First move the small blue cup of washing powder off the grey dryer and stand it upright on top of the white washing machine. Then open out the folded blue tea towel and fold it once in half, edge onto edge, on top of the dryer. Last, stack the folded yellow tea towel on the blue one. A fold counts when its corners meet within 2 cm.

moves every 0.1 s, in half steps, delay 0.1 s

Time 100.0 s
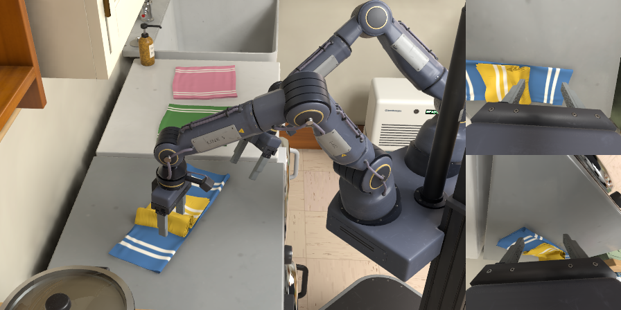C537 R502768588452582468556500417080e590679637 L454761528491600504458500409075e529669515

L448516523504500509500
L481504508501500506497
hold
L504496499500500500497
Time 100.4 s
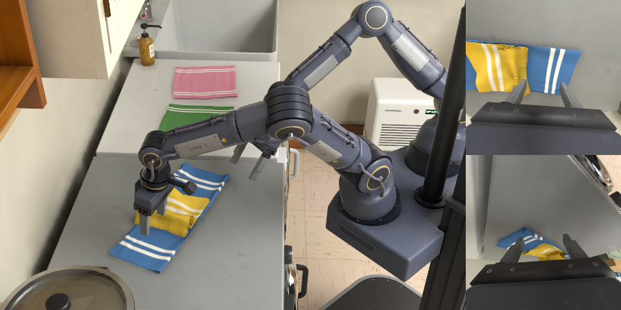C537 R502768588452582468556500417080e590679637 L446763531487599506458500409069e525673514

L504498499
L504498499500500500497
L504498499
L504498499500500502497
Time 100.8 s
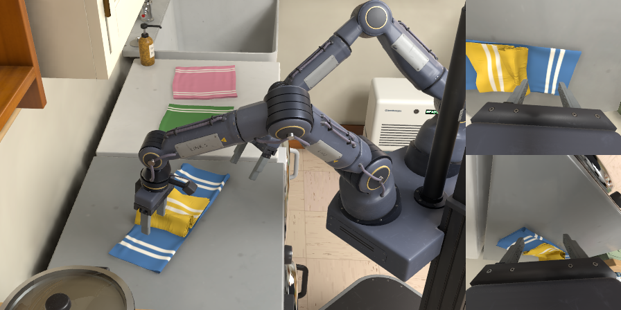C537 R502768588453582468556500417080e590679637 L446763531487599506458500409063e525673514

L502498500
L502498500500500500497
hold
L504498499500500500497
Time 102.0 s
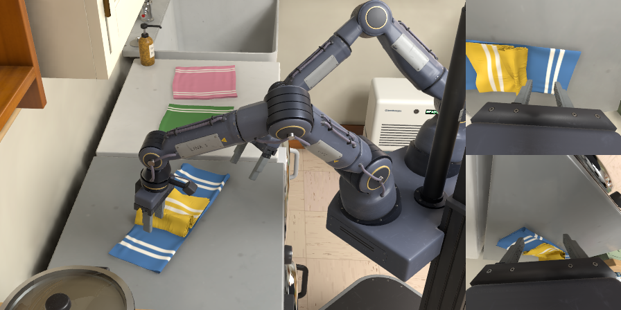C537 R502768588453582468556500417080e590679637 L446763531488599506458500409045e525673514

R492498500 L503498503498518500500
R483500498500500502472 L504498507498530499506
R477500497 L504498509498538499500
R477500497500500500468 L502498510498538499511
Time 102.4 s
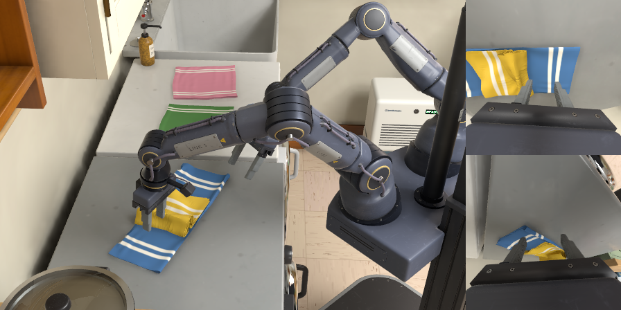C537 R498768588452582468556500417056e588681637 L447763532490599507443499418047e524674514

R477498499 L502498508498538499500
R479498499500500500482 L504500509497536497506
R479500499 L504500509497536497500
R477500497500500500486 L504500509498538499505e489516490
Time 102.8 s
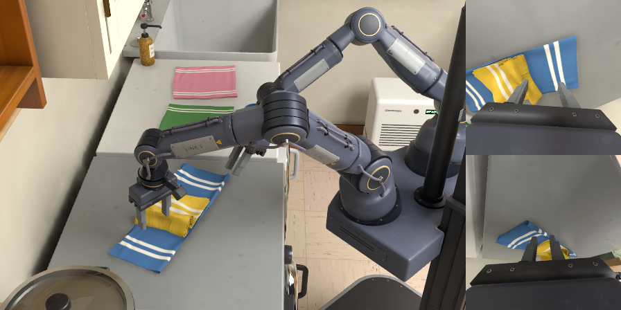C537 R493769587453582468556500417024e585685636 L447764534494600507423499437062e522676513

R477500499 L504500507498538499500
R477500497500500502490 L504500507498538499504
R479500497 L504500509498536499500
R479500497501502498500 L506502509498536499500
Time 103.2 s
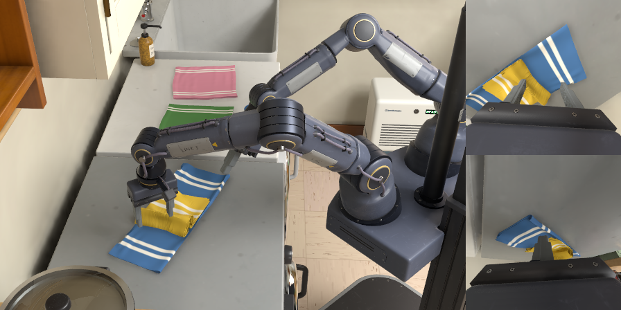C537 R488769587452582468556500417000e582689634 L447764536497600507408500460071e520679512

R477500499503504495500 L504502507496536499500
R477502499503506495500 L504502507496538501500
R477502499503506495500 L504502507496538501500
R479504499504506493500 L506504507498538500500
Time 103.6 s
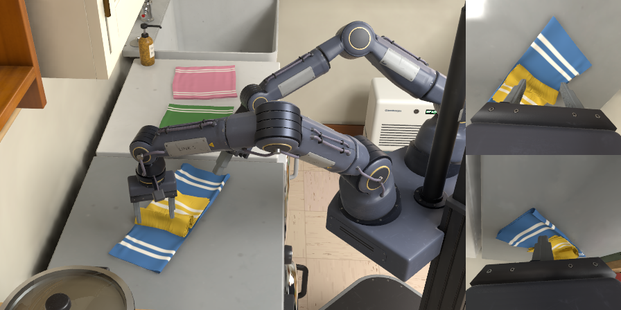C537 R483770587454584472553500415000e578692630 L447765537498600505401499486071e519680512

R479504499504508493500 L504504507496538501500
R479504499504508493500 L504506507496536501500
R479502499504506493500 L506504509496536501500e490514494
R479502497504506493500 L506504507498536499500
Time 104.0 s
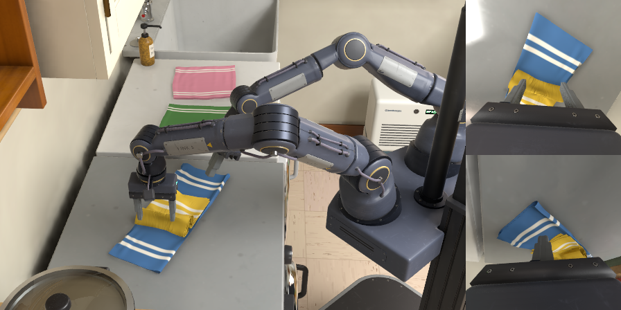C537 R478771587458587476549500413000e575696625 L448766539499600503400499510071e518681512

R479502497505506495500 L505506505496536499500
R481504498503506495500 L504508507496534501500
R484510500503506495500 L506514509498530500500
R489514498 L507522511498522500500
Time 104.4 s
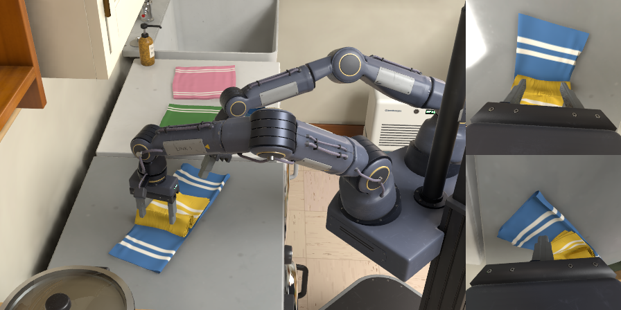C537 R473772586461590480545500411000e571705617 L448769541500600500407500536071e516683511

R496520499501502498500 L507532513498512500500
R500522500 L509536512500504500500
R502520500 L509534510
R504516499 L506526509
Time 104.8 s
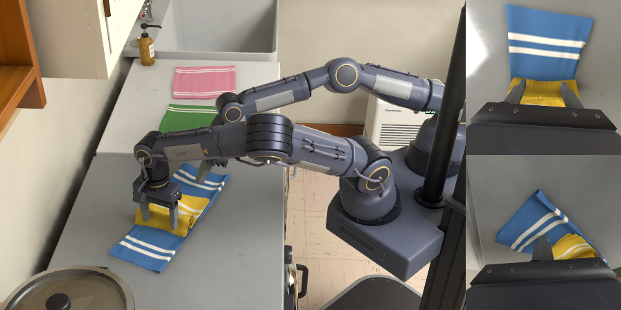C537 R472777586462591481544500410000e569710615 L449776543500600500409500542071e514686511

R504514501 L506520507
R504514501 L505516503
hold
hold
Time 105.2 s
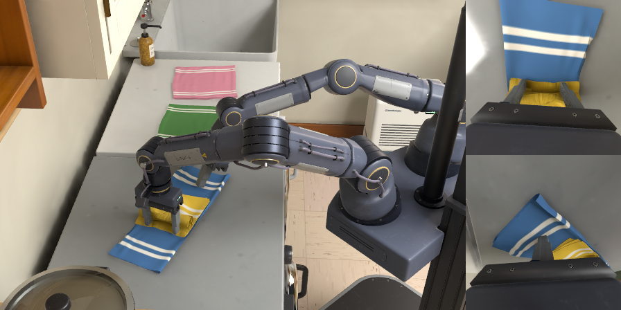C537 R472779586462591481544500410000e569711616 L450779544500600500409500542071e513687511

hold
L498502490
L493502479
L491500471
L491500469
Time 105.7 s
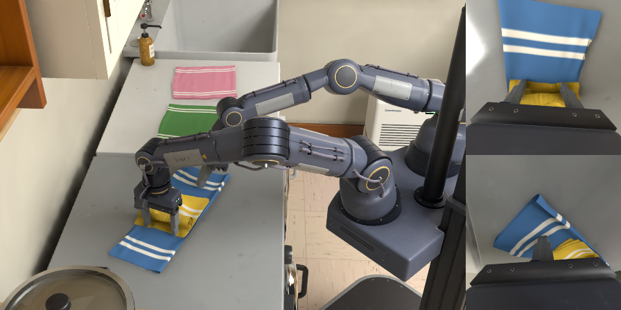C537 R472779586462591481544500410000e569711616 L448779542500600500409500542071e513688510

L491500471
L491500471
L491500471
L492500473
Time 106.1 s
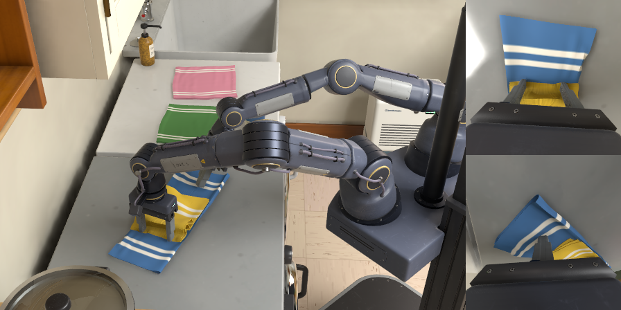C537 R472779586462591481544500410000e569711616 L446779537500600500409500542071e513690509

L495500481
hold
hold
hold
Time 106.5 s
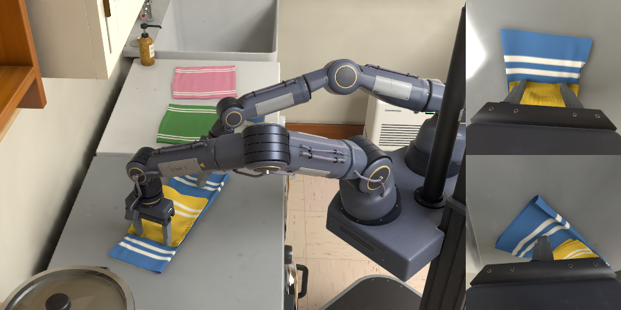C537 R472779586462591481544500410000e569711616 L445779534500600500409500542071e513690509

L500500492
L497500486
L496500482
L496500484
L500500490
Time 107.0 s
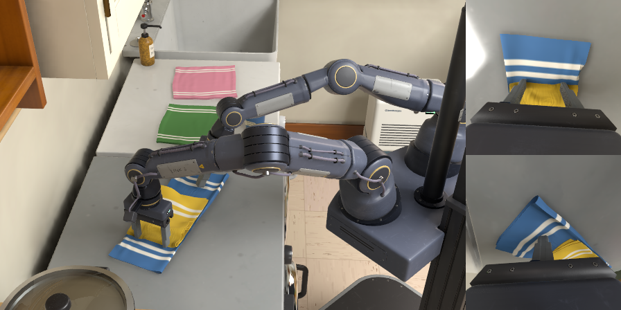C537 R472779586462591481544500410000e569711616 L444779532500600500409500542071e513691508

hold
hold
L497500488e498512492
L493500479
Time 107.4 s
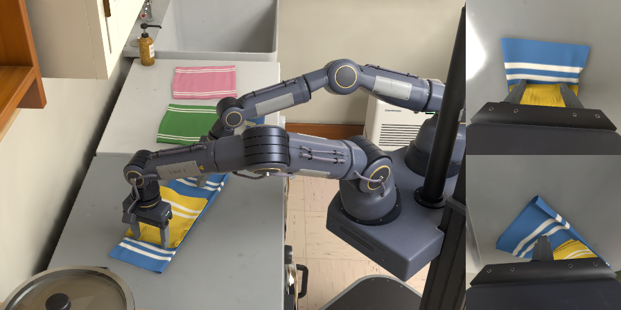C537 R472779586462591481544500410000e569711616 L443779531500600500409500542071e513691507

L495500481
hold
hold
hold
R504482499 L503480497
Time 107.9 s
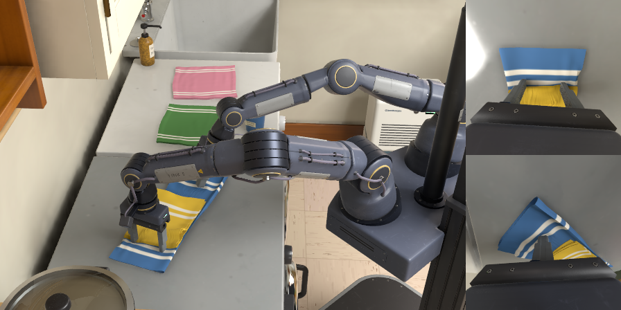C537 R472779586462591481544500410000e569711616 L442779529500600500409500542071e513692507

R506462501 L501460496
R518446500 L497440486
R539446499 L492434475
R559444498 L486428458
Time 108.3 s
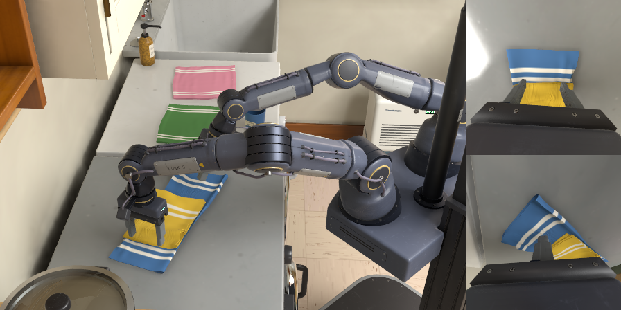C537 R475770586462591481544500410000e572702618 L441769526500600500409500541071e515688507

R572446501500500502518 L486428450
R583454511497498507500 L493438452
R589462522494494510539 L503452460
R589472530493492512500e570432570 L511464469
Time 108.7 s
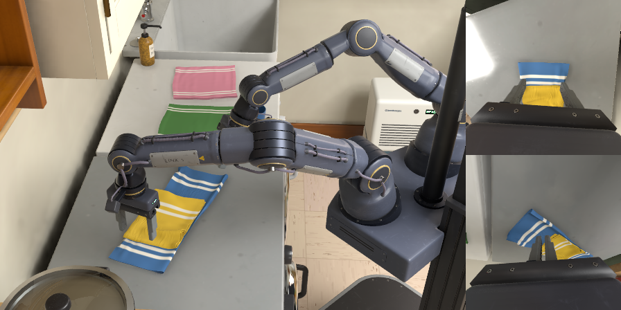C537 R489762587459589480545501410013e581686624 L439758517500600500409500542071e516687507

R590476534493492512540 L514470470
R591478536493490514500 L515472470
R583478532493490512500 L516474472
R556488520494494508500 L510484483
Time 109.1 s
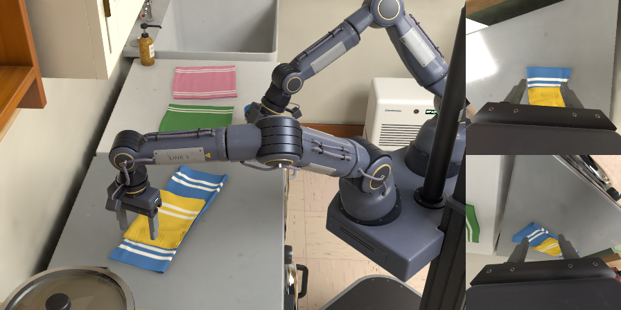C537 R507757595452583473550501413060e596673638 L441752511500600500409500541071e519684506

R524496507 L505492495
hold
hold
L504498499
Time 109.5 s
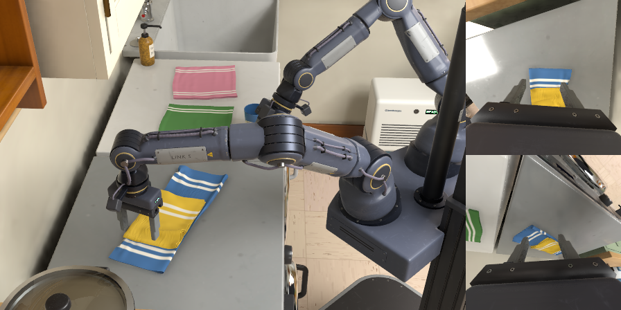C537 R511756596451582470551500414060e603670643 L442751510500600500409500542071e520684506

hold
L504498499
R502498501 L506498499
hold
R504498501 L504496501
hold
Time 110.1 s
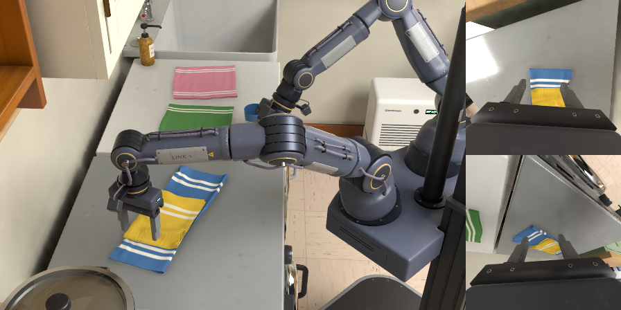C537 R511756596451582470551500414060e603670643 L443751509500600500409500541071e521683506

hold
L502498500
hold
hold
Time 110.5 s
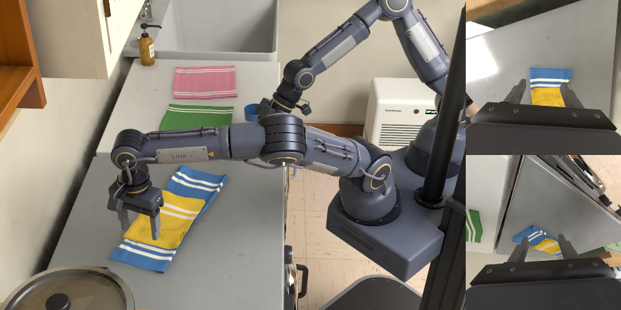C537 R511756596451582470551500414060e603670643 L442750509500600500409500541071e521683506

hold
hold
hold
hold
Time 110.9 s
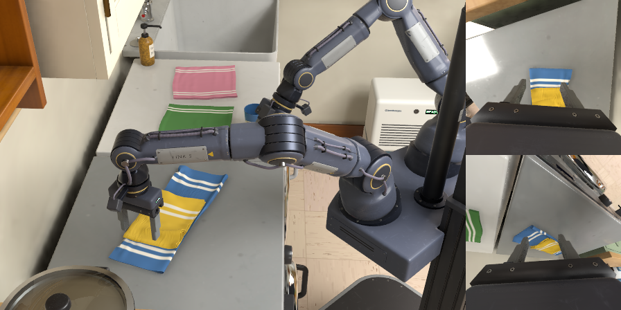C537 R511756596451582470551500414060e603670643 L442750509500600500409500541071e521683506

done
